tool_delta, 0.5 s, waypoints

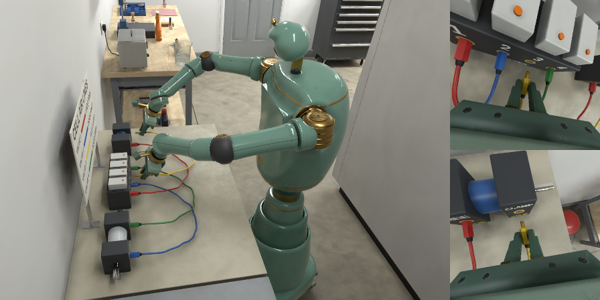R -349 932 1486, -44 89 6, -20 -17 97, 15. L -281 931 1157, -47 86 18, -19 -31 93, 15. Base. Camera 1843, 3 57 82, 100 -5 0

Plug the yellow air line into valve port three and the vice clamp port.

R520499510500500500485 L520500511500500500485 B500500500
